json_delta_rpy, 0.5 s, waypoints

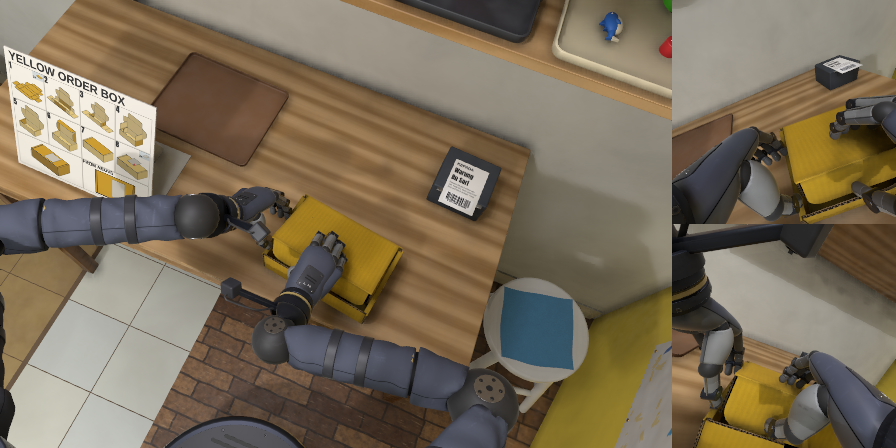R 547 17 912, 50 15 -85, 85 -26 45, 54, tips 16 11 125, 21 77 125, 4 82 126, -12 84 122, -27 78 109. L 577 102 890, -3 -34 -94, -100 7 1, 56, tips 15 -12 124, 21 -83 126, 4 -82 125, -13 -82 122, -27 -85 109. Base. Camera 230 -85 1812, 40 8 -91, 36 -93 8

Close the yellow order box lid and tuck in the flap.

{"right": {"position": {"x": -18.3, "y": 2.0, "z": -5.1}, "rotation": {"roll": -4.4, "pitch": 0.7, "yaw": -0.3}, "grip": 0.63, "thumb": {"thumb_x": 0.4, "thumb_y": -3.7, "thumb_z": 0.0}, "index": {"index_x": 0.0, "index_y": 4.0, "index_z": 0.0}, "middle": {"middle_x": 0.1, "middle_y": 4.1, "middle_z": 0.3}, "ring": {"ring_x": 0.0, "ring_y": 3.9, "ring_z": 0.0}, "little": {"little_x": 0.1, "little_y": 4.0, "little_z": 0.0}}, "left": {"position": {"x": -1.7, "y": -1.1, "z": -8.6}, "rotation": {"roll": 0.0, "pitch": -0.3, "yaw": 0.2}, "grip": 0.61, "thumb": {"thumb_x": -1.0, "thumb_y": 3.2, "thumb_z": 0.2}, "index": {"index_x": 0.0, "index_y": 0.1, "index_z": 0.0}, "middle": {"middle_x": 0.0, "middle_y": 0.7, "middle_z": 0.0}, "ring": {"ring_x": 0.0, "ring_y": -0.2, "ring_z": 0.0}, "little": {"little_x": 0.0, "little_y": 1.0, "little_z": 0.0}}, "base": {"forward": -0.2, "left": 0.0, "turn_left": 0.0}}
